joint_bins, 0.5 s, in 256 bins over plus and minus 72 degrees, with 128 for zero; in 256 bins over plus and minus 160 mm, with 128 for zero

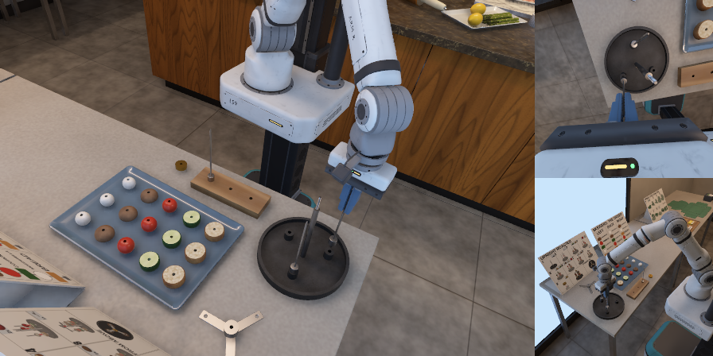R joints -50 33 95 0 52 51, 420 434 183, 0 0 -100, 0 -100 0, 3. Torso joints 522. Base. Camera 931 534 708, -63 -35 -70, -57 82 10

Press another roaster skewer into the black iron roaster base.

128 129 127 128 127 128 0 128 128 128 128
